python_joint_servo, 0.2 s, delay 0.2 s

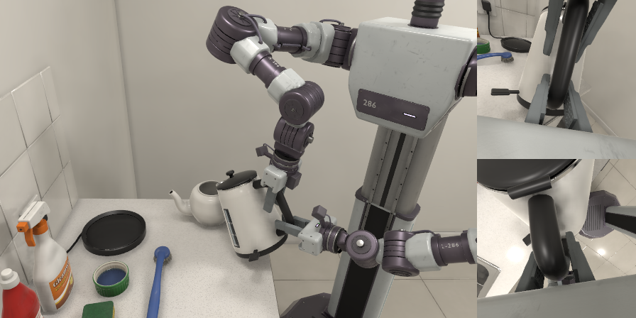R joints 101 18 -120 122 -71 -4 95, 409 -140 177, 3 -15 -99, -100 -10 -1, 32. L joints 55 29 -112 97 16 13 -128, 404 -117 144, 7 -98 -17, -100 -7 2, 23. Torso joints 940. Camera 1037 280 740, -66 -57 -49, -67 74 5
right.servo_j([1.771, 0.314, -2.091, 2.124, -1.231, -0.072, 1.659])
right.gripper.move(0.032)
left.servo_j([0.962, 0.503, -1.958, 1.695, 0.272, 0.227, -2.240])
left.gripper.move(0.023)
torso.move(0.940)

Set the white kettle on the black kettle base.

right.servo_j([1.759, 0.451, -2.074, 2.149, -1.155, -0.091, 1.544])
left.servo_j([0.967, 0.500, -1.959, 1.697, 0.265, 0.219, -2.237])
left.gripper.move(0.000)
